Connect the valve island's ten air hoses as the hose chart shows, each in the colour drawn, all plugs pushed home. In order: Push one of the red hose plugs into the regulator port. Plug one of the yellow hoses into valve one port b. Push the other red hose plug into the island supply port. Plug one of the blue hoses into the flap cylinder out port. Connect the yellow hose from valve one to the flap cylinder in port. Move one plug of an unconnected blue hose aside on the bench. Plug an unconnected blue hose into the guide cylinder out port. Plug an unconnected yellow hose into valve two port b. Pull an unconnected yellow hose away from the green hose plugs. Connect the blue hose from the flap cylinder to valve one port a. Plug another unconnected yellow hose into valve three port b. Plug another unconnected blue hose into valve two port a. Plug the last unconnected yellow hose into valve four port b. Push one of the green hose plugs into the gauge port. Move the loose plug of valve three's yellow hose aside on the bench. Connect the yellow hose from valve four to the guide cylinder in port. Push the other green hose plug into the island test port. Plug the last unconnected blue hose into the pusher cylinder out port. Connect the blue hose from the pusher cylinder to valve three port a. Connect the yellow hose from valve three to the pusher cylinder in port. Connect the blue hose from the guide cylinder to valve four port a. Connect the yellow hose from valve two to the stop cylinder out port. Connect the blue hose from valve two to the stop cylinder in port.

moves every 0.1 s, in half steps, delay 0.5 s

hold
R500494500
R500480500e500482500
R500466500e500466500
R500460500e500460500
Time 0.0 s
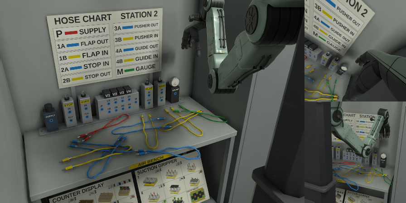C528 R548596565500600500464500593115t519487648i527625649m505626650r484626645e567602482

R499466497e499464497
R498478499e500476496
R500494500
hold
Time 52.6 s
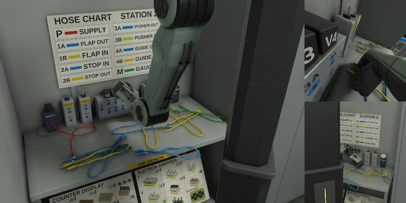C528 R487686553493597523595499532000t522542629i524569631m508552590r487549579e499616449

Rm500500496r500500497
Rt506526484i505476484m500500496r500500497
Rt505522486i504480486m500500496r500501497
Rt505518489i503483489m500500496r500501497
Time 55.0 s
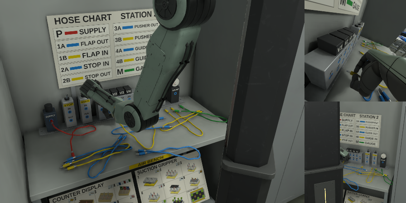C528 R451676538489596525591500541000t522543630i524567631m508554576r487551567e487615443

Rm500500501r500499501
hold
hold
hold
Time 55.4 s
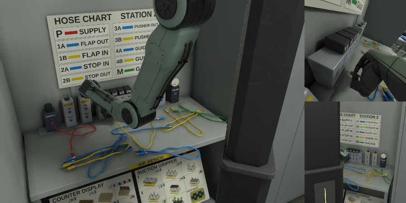C528 R450677540488596525591500541000t523543630i526567631m508555574r486553566e486614445

R497498505504498500500
R494498510508496502500
R495498513506496501500
R495498513503498502500
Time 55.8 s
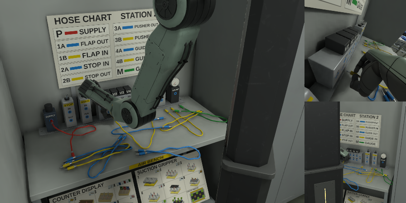C528 R450677540488596525591501541000t522543630i524568631m508555575r486552567e486614445

R495500513
R495500513
R492498514
R492498514
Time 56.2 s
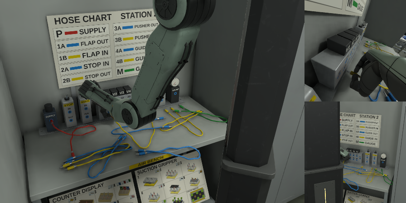C528 R448676542487595528590500544000t522543630i524568631m508555575r486552567e487615444

R488498516t503517490i503485491m500499501
R486498520t504519489i504483489
R486498517t505521487i504480486
R483496518t506523485i503477484
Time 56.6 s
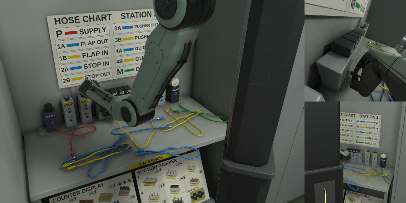C528 R447676545486595529590500544000t522543630i524568632m508555575r486552567e485613447

R482496520t507525483i506476482
R481494521t507526483i506475481
Rt506525484i506474481
R485492514
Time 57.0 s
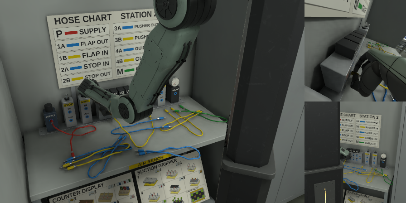C528 R446676547486595529590500543000t521544629i524568632m508554576r486552567e483612449

R486492513
hold
hold
R495496504500500500500
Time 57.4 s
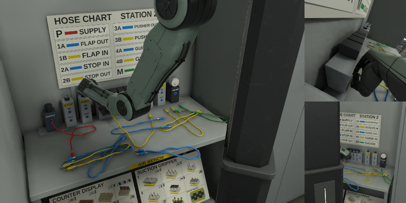C528 R445677549487595528590500543000t520545628i524569632m508554576r486552567e482610451

R502500497t505520488i505479486
R503500495t501507496i501492496
Rt499500500i500501500
Rt499499500
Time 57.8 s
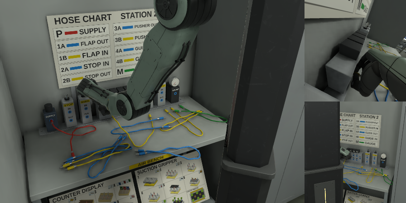C528 R445677549487595528590500543000t520545628i524569632m508554576r486552567e482610451

Ri500501500
Rt500499500i500501500
Rt500497500i500503500
Rt500494500i499506499m500499504r500499504
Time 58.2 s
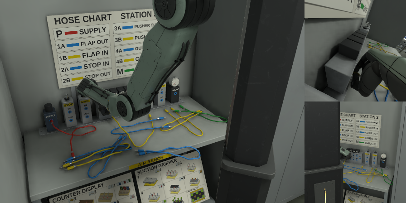C528 R445677548486595529590500543000t521544629i524569632m508554576r486552567e482611450

Rt501494500i499504499m500498508r500499506
R500498500t502498500i500501499m500498509r500499506
Rm500500508r501499506
R501492498m500501505r501499506
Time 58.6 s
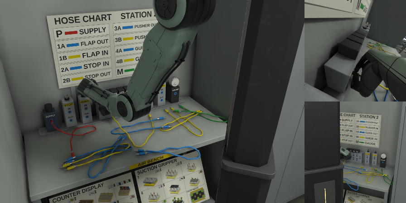C528 R445677548487595528590500543001t520543629i524571632m508554576r486552567e482611450

R500482496i500499500m500501503r500498505
R501470487500492500500m500500502r500499503
R501460478498482499500
R499460465498468499500
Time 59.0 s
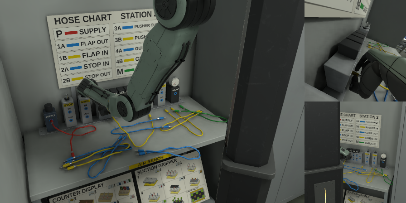C528 R445677548487595528590500543006t522538629i524575631m508551586r486550574e482611450

R494462458498456499500
R490470453498448496500
R484478452498440496500
R478488450497434498500
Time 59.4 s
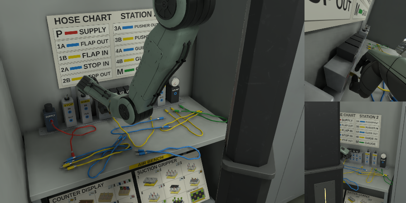C528 R446670545485595527587500549005t522539629i524574631m508552589r487548579e486614446

R476496454498434499500
R474500457499434497500
R472500456499434497500
R469500457498434499500
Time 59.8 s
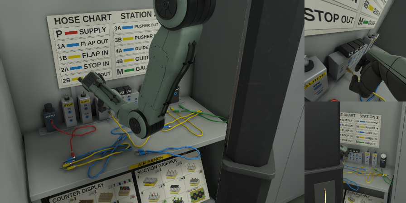C528 R443663535478596518562499578005t522539629i524574631m508552589r487548579e496620434

R469502457499434497500
R471500458499434497500
R470500455499432497500
R470500455501432498500
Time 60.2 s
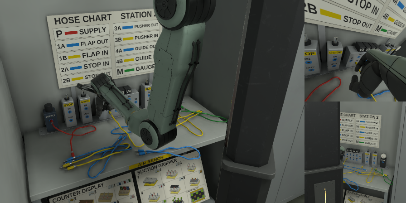C528 R437663524475597505517499599005t522539629i524574631m508552589r487548579e504623425

R469502457501434498500
R468502456500434500500
R469500454500434500500
R470500455501434498500
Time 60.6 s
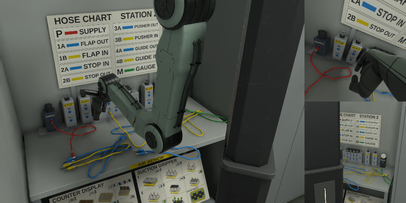C528 R431663514479598493467500594005t522539629i524574631m508552589r487548579e507624423

R468500456501434498500
R469500454501434498500
R469500454501432498500
R469506454500434500500
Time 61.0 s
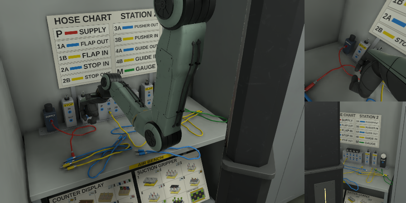C528 R424663504487598486425499566005t522539629i524574631m508552589r487548579e506623426

R470516455500436500500
R473532455502440501500
R475546458502446501500
R482546467500456500500
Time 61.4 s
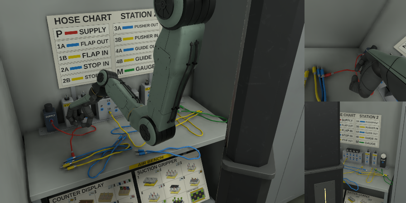C528 R419663495495599484404500528005t522539629i524574631m508552589r487548579e502622430

R487534479500470500500
R493520489500484500500
hold
hold
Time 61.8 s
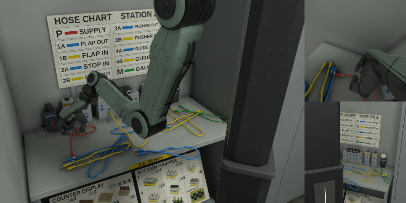C528 R412670484504599486403500476005t522539629i524574631m508552589r487548579e493619438

hold
R501502498
R503510490500502500500
R508520482500504500500
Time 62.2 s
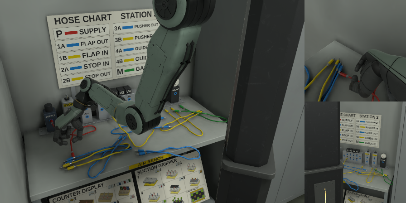C528 R411675481506599487408500462005t522539629i524574631m508552589r487548579e490617440

R512530475500504500500
R512536470502506501500
R508534477
R504528489
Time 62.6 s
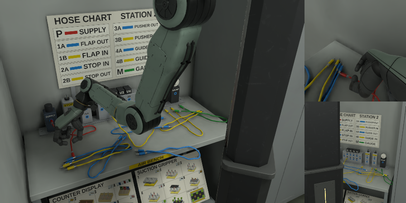C528 R411676480506599487407500463005t522539629i524574631m508552589r487548579e491618439

R502520497
R501514498
hold
hold
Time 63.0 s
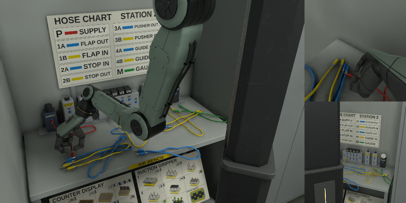C528 R413683475505599487406500466005t522539629i524574631m508552589r487548579e495620434

Rt500501500i500498500
Rt500504500i501494500
R501502503
Rt500504500i501494500
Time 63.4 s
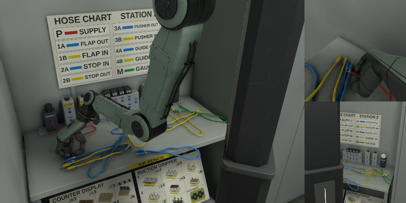C528 R413686474505599487406500466005t522539629i524574631m508552589r487548579e495620434

R500500500t500499500i500499499
Rt501509495i502490494m500500498r500500498
Rt503519488i504482487m500500496r500500496
Rt504526484i505477483
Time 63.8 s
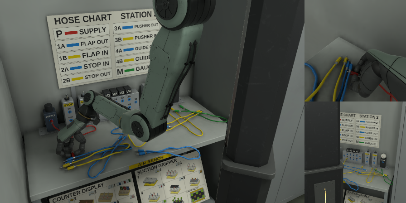C528 R414686474505599487406500466000t522541629i524569631m508552589r487548579e495620434

Rm500500496r500500496
Rt503524486i505477485m500500496r500500497
Rt502520489i504480488m500500496r500500497
Rt502516491i504483490m500500496r500501497
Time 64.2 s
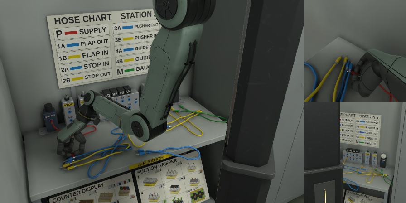C528 R414686474505599487406500466000t522542628i525567630m508552588r487549578e495620434

Rt501512493i502487492m500500496r500501497
Rt501512494i502488493m500500496r500501497
Rm500500497r500501497
hold
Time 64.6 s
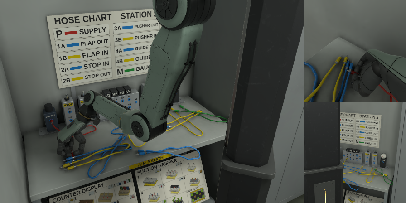C528 R414686474505599487406500466000t523543628i525567631m508552582r487549573e495620434

Rm500502498r500501498
R499500502
R498498508
R494494515
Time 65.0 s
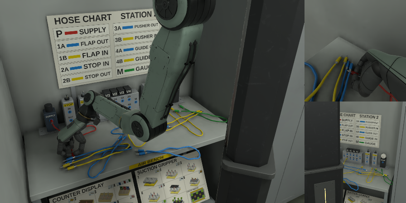C528 R414686474505599487406500466000t522543628i524567631m508552577r487550569e495620434

R493488521
R493476524500504500500
R499452525499516502500
R508432526497530501500
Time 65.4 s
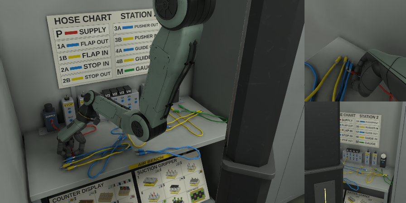C528 R413686475505599488406500466000t522543628i524567631m508554575r487551567e495620434

R520420530497546498500r500501500
R524422534497558498500t502515492i503485491
R525446537498564499500t502518490i504482489
R526470540497568501500t503520488i505480486
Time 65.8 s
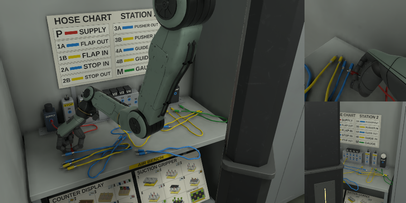C528 R412680480504599487404500471000t522543628i524567631m508554575r487551567e494619436

R527488538496568500500t503523486i504478484
R527498538497568501500t504525484i506476482
R527502538499568502500t504526484i506475482
R526502535499568502500
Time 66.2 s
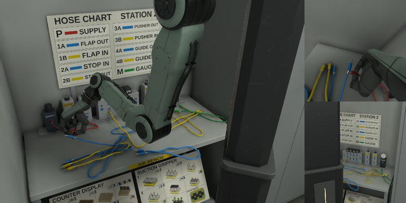C528 R417664488498599484401500512000t523543628i526567631m508554575r487552567e501622431

R526502535497568501500
R525502537499568502500
R523504536500568500500
R524502534500566500500
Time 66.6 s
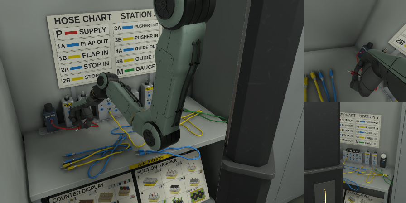C528 R422663496489598485420500560000t522543628i525567631m508554575r487552567e507624423

R522502533502566501500
R524502534502566501500
R524502534502566501500
R521502535502568501500
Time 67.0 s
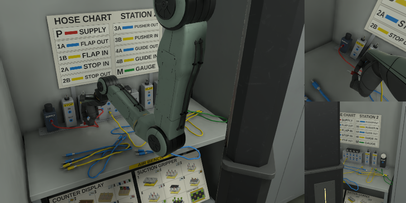C528 R427663505481598491460501592000t522543629i524567631m508554575r487552567e509624419

R521502535502568501500
R521502535502568501500
R523506536500568500500
R522508538500568500500
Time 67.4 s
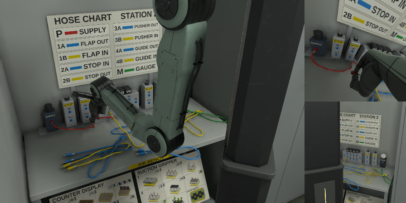C528 R433663513476597502509501600000t523543629i524567631m508554575r487552567e507624420

R521518540502568501500
R520528541503562499500
R512532544501548498500
R502528540501532498500
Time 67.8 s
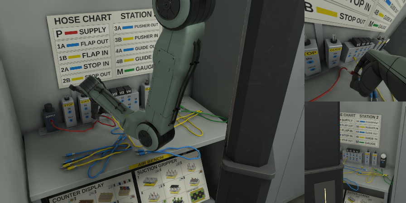C528 R438663521478597514558501582000t523543629i524567631m508554575r487552567e498622428

R496520532500516500500
R494510522
R496504511t503524485i505476483
Rt503521487i505478485
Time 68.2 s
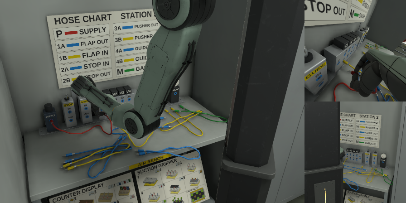C528 R442669531486596524588501548000t523543629i524567631m508554575r487552567e487617439

Rt502517490i504482488m500501498r499501499
Rt501513493i503486491r499501498
Rt501511494i503488492m500500499r500500499
Rm500499501
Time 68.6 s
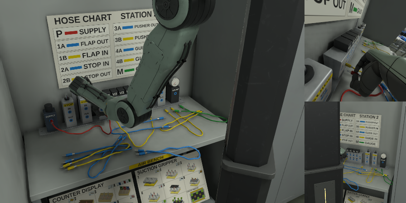C528 R441672536488596525591501541000t523543629i525567631m508554575r487552567e482613445

R499500502
R495498509503500499500
R492496514507500500500
R491498516
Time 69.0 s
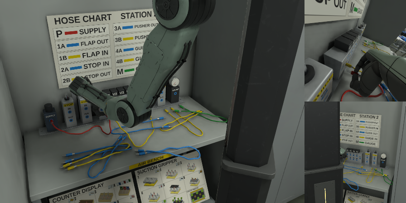C528 R441672536488596525591501541000t522543629i525567631m508555574r486552566e483613444

R492500514m500500501r500500501
R493500512
R495498513
R491498516t502514493i499487492
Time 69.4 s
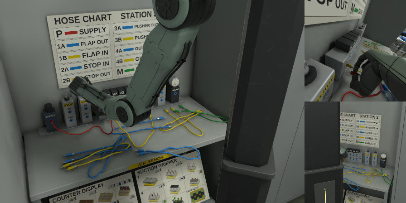C528 R440671538488596527591500542000t523543629i528567631m508554575r486552566e482613445

R487498518t504516491i500484490
R486498520t507519489i503482488
R487500518t506521488i505480486
R487498518t505523486i505478484
